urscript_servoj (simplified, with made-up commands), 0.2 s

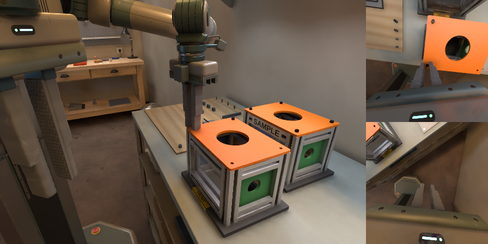R joints 75 57 -69 130 -91 102 -109, 466 -281 273, 0 0 -100, 0 -100 0, 20. L joints 73 28 -80 113 -103 97 140, 526 81 186, 0 0 -100, 84 -55 0, 17. Torso joints 865. Base. Camera 671 -416 422, -30 86 -41, 95 32 -3
right: servoj([1.3146, 0.9923, -1.2022, 2.2639, -1.5859, 1.7756, -1.8987])
right: rq_move(216)
left: servoj([1.2802, 0.4847, -1.4043, 1.9729, -1.8030, 1.6940, 2.4447])
left: rq_move(222)
set_torso([0.865])
set_base([0.000, 0.000, 0.0000])

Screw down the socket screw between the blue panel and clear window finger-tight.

left: servoj([1.2529, 0.4796, -1.3711, 1.9697, -1.8179, 1.7228, 2.8280])
set_base([0.000, 0.000, -0.0003])
